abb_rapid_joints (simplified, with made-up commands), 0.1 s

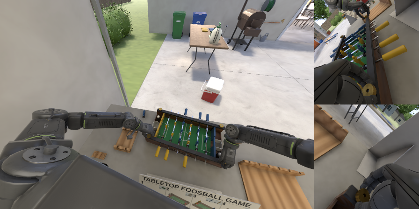R joints 79 37 -125 80 112 -78 -150, 398 -260 101, 0 1 -100, -100 -7 0, 21, tips 13 21 105, 20 54 106, 5 54 106, -8 34 56, -18 33 50. L joints 37 63 -77 110 72 -31 -26, 385 189 101, 0 0 -100, -41 91 0, 18, tips 13 -25 104, 20 -54 105, 6 -56 105, -8 -36 47, -18 -35 43. Torso joints 858. Base. Camera 127 29 746, 62 24 -75, 36 -93 0
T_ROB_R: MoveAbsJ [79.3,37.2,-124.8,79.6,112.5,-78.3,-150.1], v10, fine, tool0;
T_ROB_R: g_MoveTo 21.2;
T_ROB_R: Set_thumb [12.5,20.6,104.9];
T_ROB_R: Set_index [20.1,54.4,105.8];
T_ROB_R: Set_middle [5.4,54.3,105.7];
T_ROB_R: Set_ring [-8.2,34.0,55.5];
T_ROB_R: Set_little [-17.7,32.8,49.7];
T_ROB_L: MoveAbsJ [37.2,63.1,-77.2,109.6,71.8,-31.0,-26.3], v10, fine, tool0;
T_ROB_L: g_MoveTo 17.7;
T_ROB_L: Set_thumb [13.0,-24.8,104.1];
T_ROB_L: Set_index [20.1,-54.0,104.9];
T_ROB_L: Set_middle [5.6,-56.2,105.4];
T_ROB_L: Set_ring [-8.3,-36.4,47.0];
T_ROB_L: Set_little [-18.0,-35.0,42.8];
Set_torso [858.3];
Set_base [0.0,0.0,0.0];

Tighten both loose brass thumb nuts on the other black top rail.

T_ROB_R: MoveAbsJ [77.4,41.3,-121.7,78.4,118.7,-74.6,-140.5], v200, fine, tool0;
T_ROB_R: g_MoveTo 3.5;
T_ROB_R: Set_thumb [14.1,35.9,100.3];
T_ROB_R: Set_index [19.1,47.9,103.8];
T_ROB_R: Set_middle [5.4,48.2,102.7];
T_ROB_R: Set_ring [-8.2,34.0,52.5];
T_ROB_R: Set_little [-17.7,32.8,47.7];
T_ROB_L: MoveAbsJ [37.2,63.2,-77.2,109.7,71.8,-31.0,-26.2], v10, fine, tool0;
T_ROB_L: g_MoveTo 2.7;
T_ROB_L: Set_thumb [14.0,-37.6,100.1];
T_ROB_L: Set_index [18.9,-47.6,102.9];
T_ROB_L: Set_middle [5.2,-49.6,103.0];
T_ROB_L: Set_ring [-8.4,-36.2,46.8];
T_ROB_L: Set_little [-17.7,-35.0,42.8];
Set_base [0.1,-0.1,0.0];
